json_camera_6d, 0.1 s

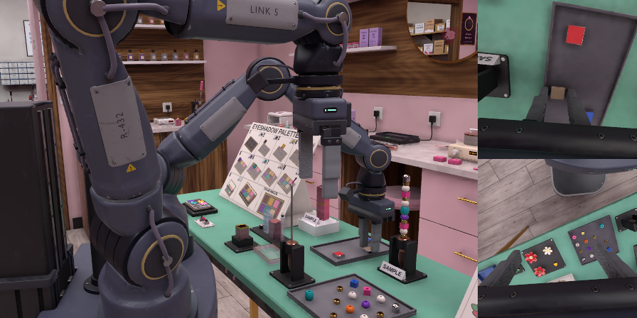R 115 30 658, 2 98 19, -12 -19 97, 110. L 322 211 1100, 2 98 19, -46 -16 87, 28. Base. Camera 451, -2 -98 -19
{"right": {"position": [0.115, 0.030, 0.658], "rotation": [-0.992, 0.045, -0.116, -0.123, -0.187, 0.975], "gripper": 0.110}, "left": {"position": [0.322, 0.211, 1.100], "rotation": [-0.888, 0.107, -0.448, -0.460, -0.161, 0.873], "gripper": 0.028}, "base": [0.000, 0.000, 0.000]}

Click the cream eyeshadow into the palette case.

{"right": {"position": [0.115, 0.030, 0.658], "rotation": [-0.992, 0.046, -0.116, -0.123, -0.186, 0.975], "gripper": 0.110}, "left": {"position": [0.322, 0.213, 1.101], "rotation": [-0.888, 0.107, -0.447, -0.460, -0.161, 0.873], "gripper": 0.028}, "base": [0.000, 0.000, 0.000]}
